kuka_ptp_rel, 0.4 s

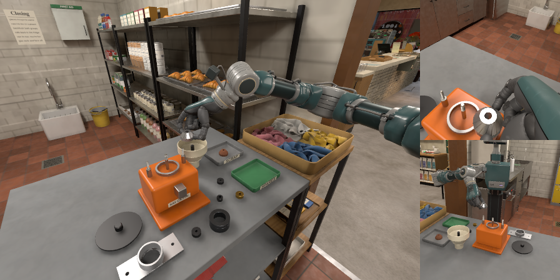R joints 85 41 -70 100 69 -65 72, 615 -16 207, -1 51 -86, 100 -2 -2, 20, tips 16 23 107, 17 72 108, 6 45 62, -10 43 56, -22 41 51. Torso joints 648. Base. Camera 262 326 467, 55 -69 -48, -79 -62 -1

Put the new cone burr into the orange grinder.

PTP_REL {A1 -1.22, A2 -10.27, A3 1.55, A4 -16.88, A5 11.62, A6 3.17, A7 -24.88}
GRIP(5.4)
